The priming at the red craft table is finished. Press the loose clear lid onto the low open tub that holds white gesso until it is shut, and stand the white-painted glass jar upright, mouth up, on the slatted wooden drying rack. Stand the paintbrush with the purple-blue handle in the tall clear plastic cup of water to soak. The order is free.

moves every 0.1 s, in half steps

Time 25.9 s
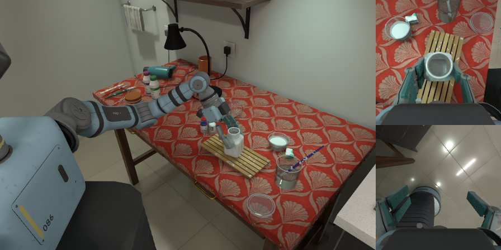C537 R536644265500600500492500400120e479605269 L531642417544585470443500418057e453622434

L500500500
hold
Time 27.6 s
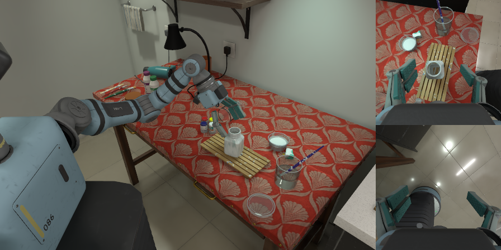C537 R536644265500600500492500400120e479605269 L529623412550581470441507419096e456617435

L528498400502514478500
L532518395501514486500
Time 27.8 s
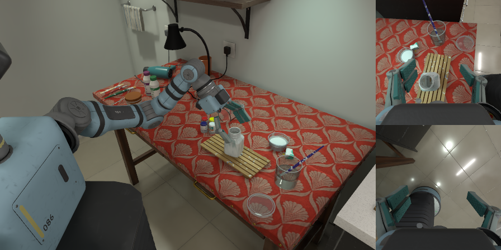C537 R536644265500600500492500400120e479605269 L532622401556577469438513422096e460621429

L531526394502514491500
L528530397502514497500
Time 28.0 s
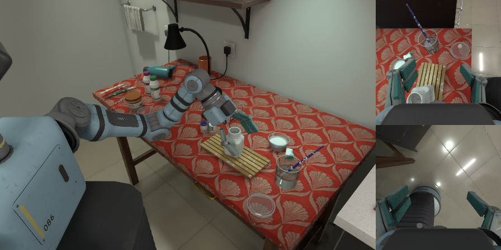C537 R536644265500600500492500400120e479605269 L536625390556576467435516426096e465627418

L528536397503514500500
L526546400501512506500
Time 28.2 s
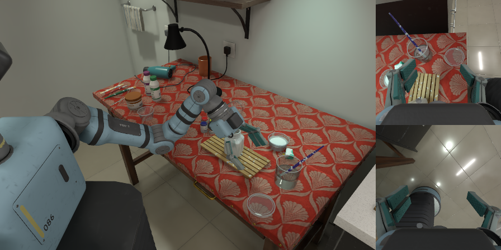C537 R536644265500600500492500400120e479605269 L539630378554576465431517430096e469632405

L524552409500510510500
L519562421499510514500
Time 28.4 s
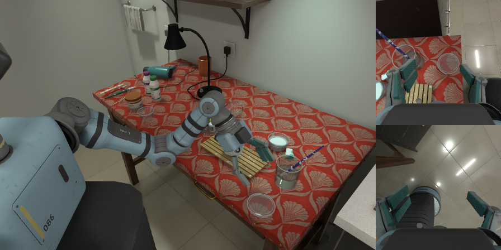C537 R536644265500600500492500400120e479606269 L542635368550578463428514432096e472634394

L514568437500508516500
L509560463500504510500
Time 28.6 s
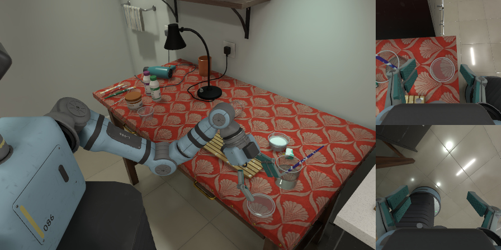C537 R536644265500600500492500400120e479606269 L544643361543581461424509435096e472634387

L501542486499500504500
L498522499
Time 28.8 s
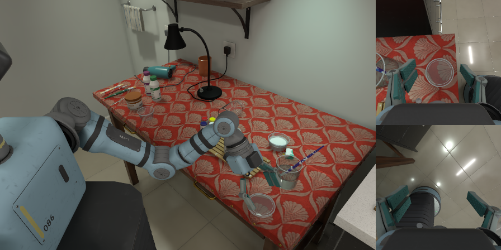C537 R536644265500600500492500400120e479605269 L544648359541582460424507435096e471636385

hold
hold
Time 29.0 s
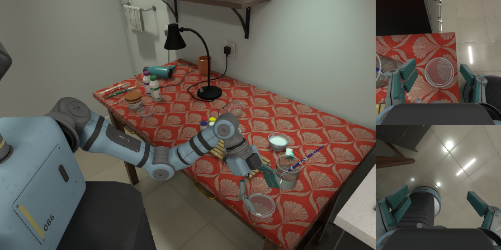C537 R536644265500600500492500400120e479605269 L544649360542582460424507435096e471636385

hold
L498514499
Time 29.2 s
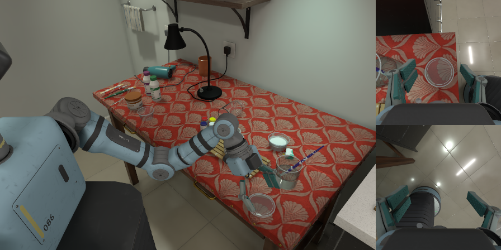C537 R536644265500600500492500400120e479605269 L544649360542582461424507435096e471636385

L497526500
L499530502
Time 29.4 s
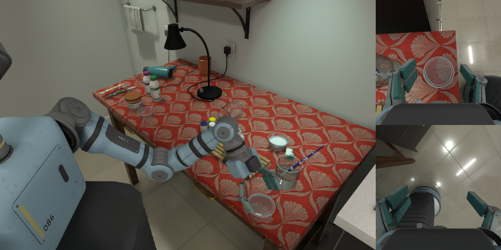C537 R536644265500600500492500400120e479605269 L544652359542582461424507435096e470637385

L499528502
L500516500
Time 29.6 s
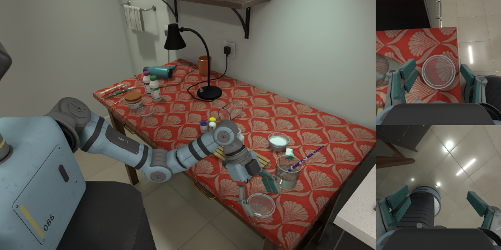C537 R536644265500600500492500400120e479605269 L544654360541582461424507435096e468639385

L500504500500500497500
hold
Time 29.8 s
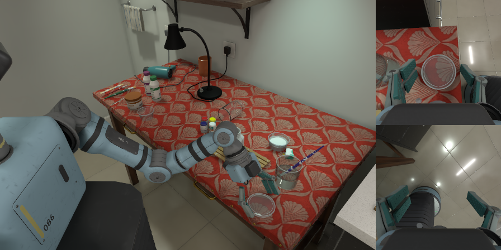C537 R536644265500600500492500400120e479605269 L544656360542582460424508435096e468639385

L498498499500500500500
hold
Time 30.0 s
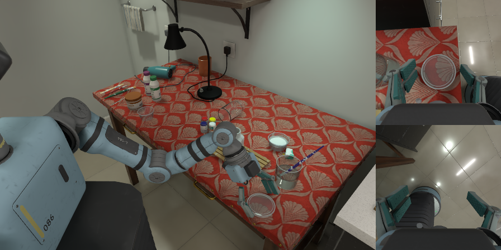C537 R536644265500600500492500400120e479605269 L544656359542582460424508435096e468639385

L500500500
L500500500500500500473
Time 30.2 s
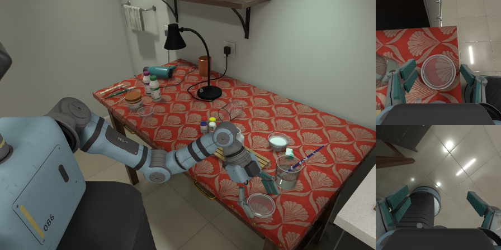C537 R536644265500600500492500400120e479605269 L544656359542582460424508435096e468639385

hold
hold
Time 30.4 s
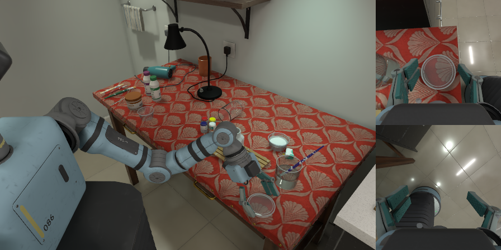C537 R536644265500600500492500400120e479605269 L544656359542582460424508435081e468639385

hold
hold
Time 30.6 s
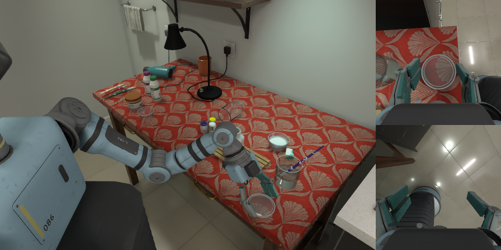C537 R536644265500600500492500400120e479605269 L544656359542582460424508435080e468639385

hold
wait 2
L499482502
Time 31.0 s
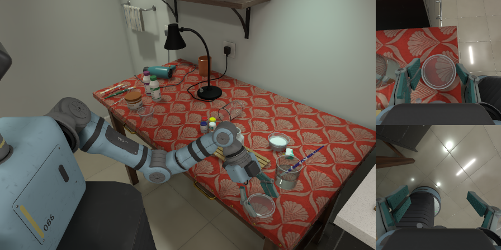C537 R536644265500600500492500400120e479605269 L544656359542582460424508435080e468639385

L498462506502498501500
L490444523502490504500
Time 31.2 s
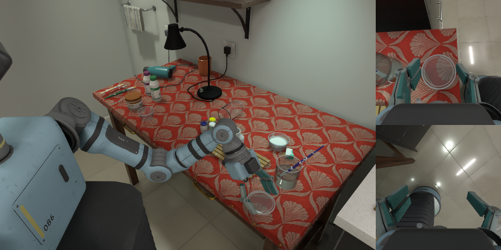C537 R536644265500600500492500400120e479605269 L543652360542582461425508435080e469638386

L486430543502480507500
L491436569504468508500
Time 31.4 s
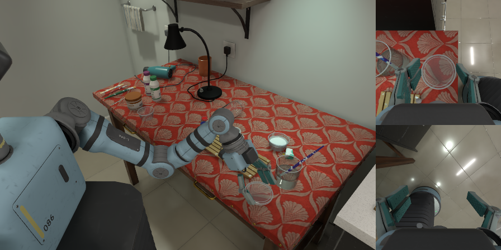C537 R536644265500600500492500400120e479605269 L542644365544583465430507429080e471635388

L500450590504458508500
L517462598504452508500
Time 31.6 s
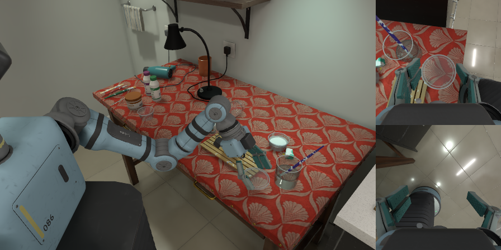C537 R536644265500600500492500400120e479605269 L542638374546584473442506419080e473632393

L533470603503450505500
L543478603504452501500
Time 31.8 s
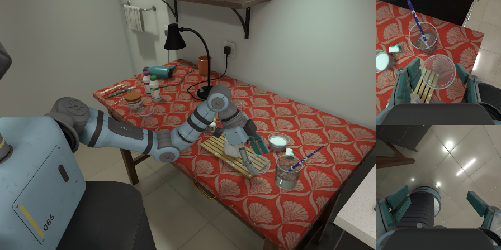C537 R536644265500600500492500400120e479605269 L545635385548586482457505410080e475628398

L547480601505452497500
L552484598505452494500
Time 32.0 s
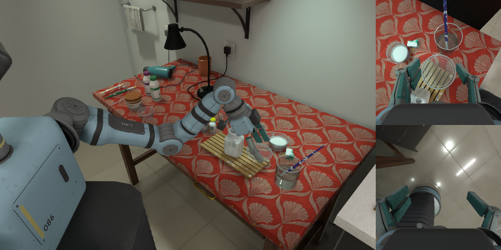C537 R536644265500600500492500400120e479606269 L551633396550586491474505404080e477623401

L559490593503454492500
L569500590505458491500
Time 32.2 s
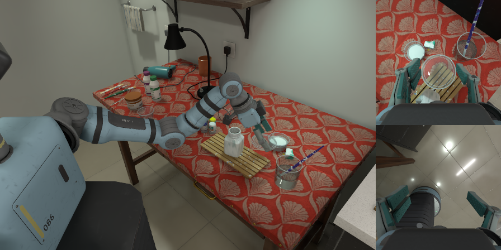C537 R536644265500600500492500400120e479606269 L557632406551586500490506401080e479618402

L573508581504462488500
L574520571504466488500
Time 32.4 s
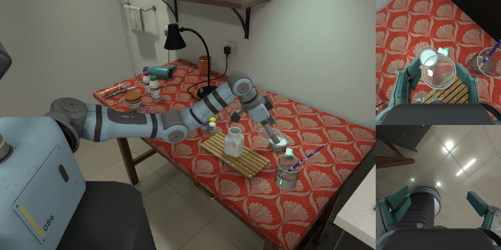C537 R536644265500600500492500400120e479606269 L566634416552585507504506400080e482612402

L564528558504474488500
L543532536505482491500
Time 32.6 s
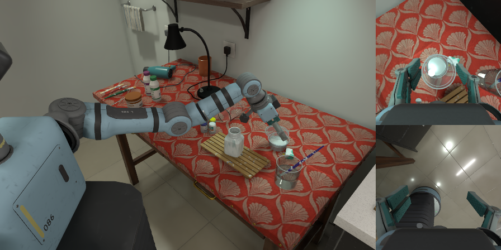C537 R536644265500600500492500400120e479606269 L573638422553584513514506401080e485604401

L517530514
L506518505
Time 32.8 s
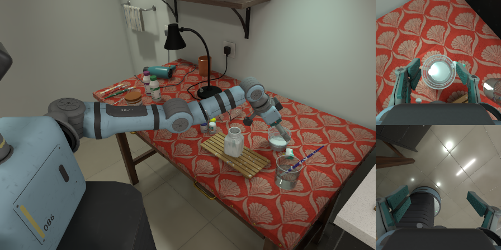C537 R536644265500600500492500400120e479606269 L575641424555582516517507402080e486603401

L500506503
hold
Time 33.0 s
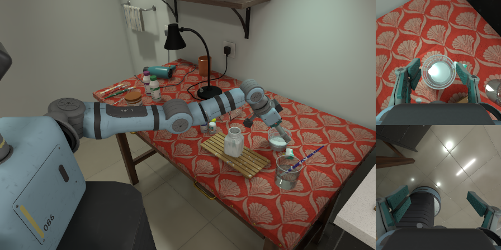C537 R536644265500600500492500400120e479605269 L575642424555582516518508402080e486603401

hold
L500500500
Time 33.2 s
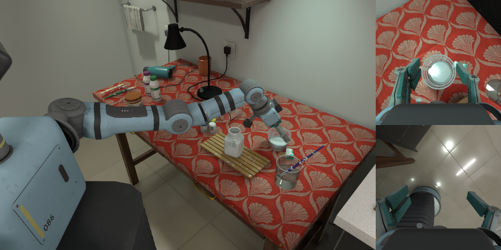C537 R536644265500600500492500400120e479605269 L575642424555582516518508402080e486604401

L501504498
L500508497500498497500
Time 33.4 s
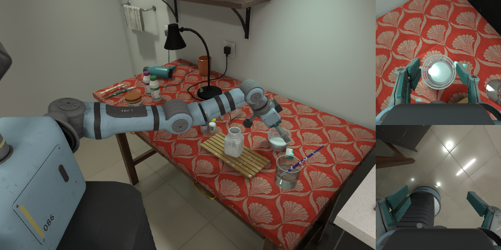C537 R536644265500600500492500400120e479605269 L575642424555582516518508402080e486603400

L498510499
L498510499
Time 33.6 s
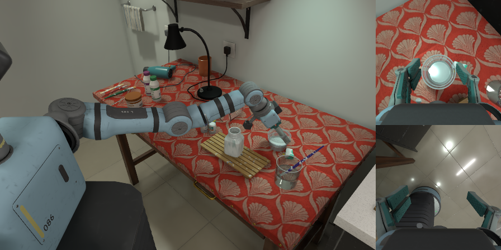C537 R536644265500600500492500400120e479605269 L575643424556581517519507402080e485606401

L498510499
L498510499
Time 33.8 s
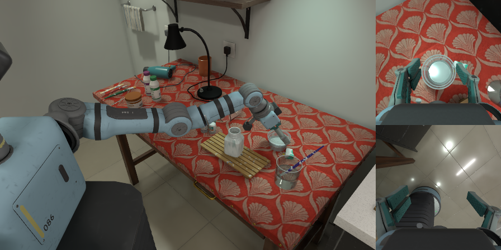C537 R536644265500600500492500400120e479605269 L575644424556581517519507402080e485606401

L498512499
L500510500
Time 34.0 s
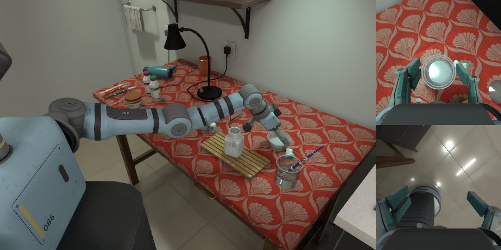C537 R536644265500600500492500400120e479605269 L575646424556581517519507402080e485607400

L500508500
L500508500
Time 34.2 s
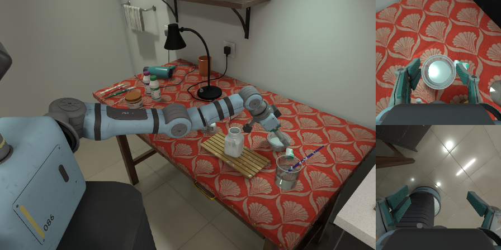C537 R536644265500600500492500400120e479605269 L575647424556581517519507402080e485607400

L498510499
L498512499
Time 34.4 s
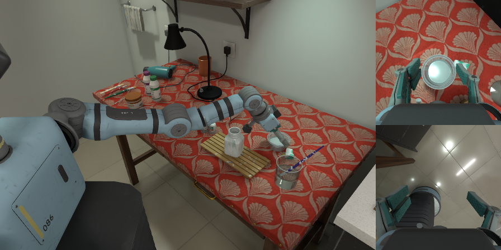C537 R536644264500600500492500400120e479605269 L575647424556581517519507402080e485607400

L500516500
L500520500
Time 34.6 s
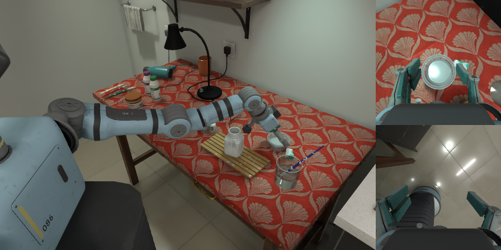C537 R536644264500600500492500400120e479605269 L575647424557581517519507402080e484608400

L500522500
L500524500
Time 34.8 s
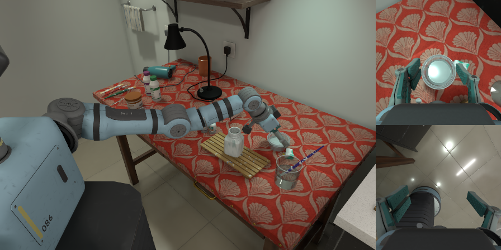C537 R536644264500600500492500400120e479605269 L575647424557580517519508402080e484608400

L502504501499500502500
hold
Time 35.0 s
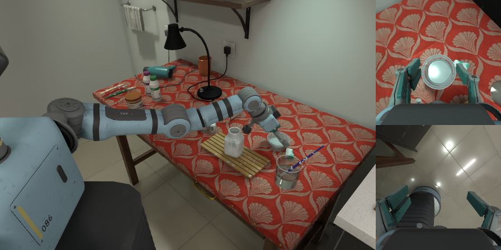C537 R536644264500600500492500400120e479606269 L575647424557581517519508402080e484608400

hold
hold
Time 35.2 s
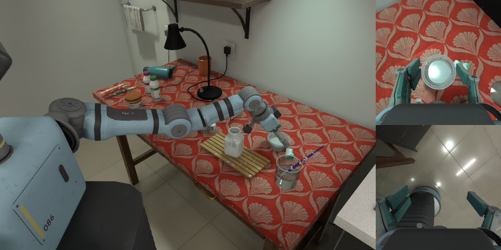C537 R536644265500600500492500400120e479605269 L575647424557581517519507402080e484608400

hold
hold
L502502501500500500500
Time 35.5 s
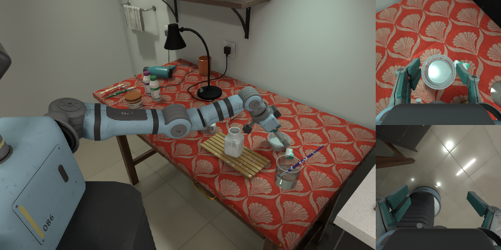C537 R536644265500600500492500400120e479605269 L575647424557581517519507402080e484608400

hold
hold
L500502500
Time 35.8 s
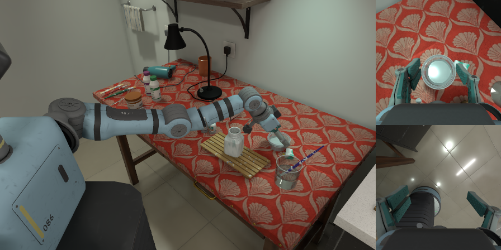C537 R536644265500600500492500400120e479605269 L575647424557581517519507402080e485607400

L500500500
hold
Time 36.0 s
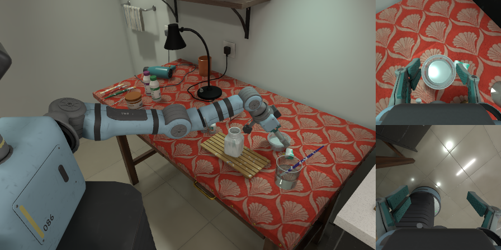C537 R536644265500600500492500400120e479605269 L575647424557581517519508402080e484608400

hold
hold
L500500500500500500518
